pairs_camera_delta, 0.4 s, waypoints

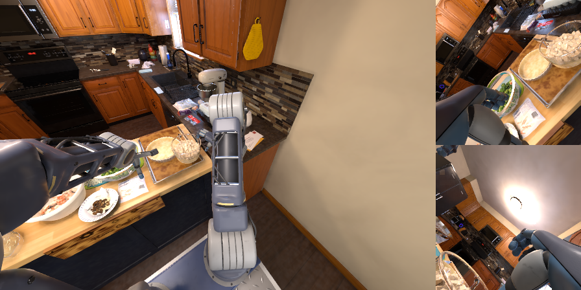R -96 -21 795, -74 15 66, -48 -80 -36, 77, tips 14 -21 99, 19 68 88, 4 71 93, -11 66 89. L -307 86 562, 0 73 68, 56 57 -60, 81, tips 13 10 103, 18 -89 104, 3 -89 105, -11 -90 102. Camera 1701, 0 -73 -69

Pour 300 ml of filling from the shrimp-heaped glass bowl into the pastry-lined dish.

R: position x=-20 y=+1 z=+33 rotation rx=+3.9 ry=-4.8 rz=+1.8 thumb thumb_x=+0 thumb_y=+0 thumb_z=+0 index index_x=+0 index_y=+0 index_z=+0 middle middle_x=+0 middle_y=+0 middle_z=+0 ring ring_x=+0 ring_y=+1 ring_z=+0 | L: position x=+0 y=+0 z=+0
